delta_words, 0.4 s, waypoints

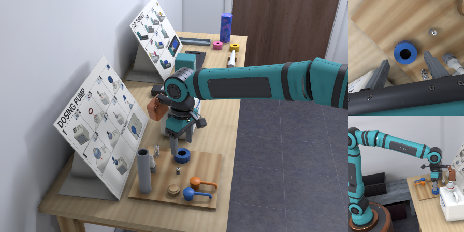R 19 748 914, 0 100 0, -59 0 -81, 72. Camera 815, 0 57 82, 100 1 0

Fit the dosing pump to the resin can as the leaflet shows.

R right 1 down 39 tipaway 0
